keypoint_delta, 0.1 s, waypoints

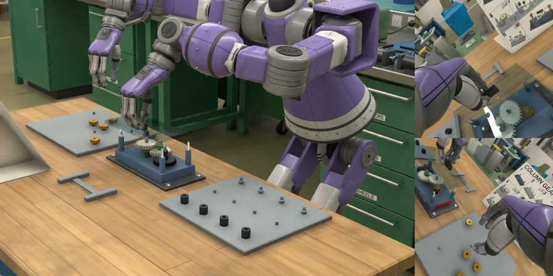R -265 499 1813, 0 100 0, -43 0 -90, 40, tips 15 19 124, 24 74 125, 6 74 126, -10 40 66. L -159 530 1554, 3 100 2, 82 -3 57, 6, tips 16 -36 124, 21 -58 125, 4 -57 125, -13 -55 121. Base. Camera 662, 0 34 94, 100 -1 0

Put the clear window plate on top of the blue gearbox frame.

R500500499499500497502500506t500500500i500500500m500501500r500500500 L513507510496500498507500506t500478491i499514494m500503499r501503499 B500500500
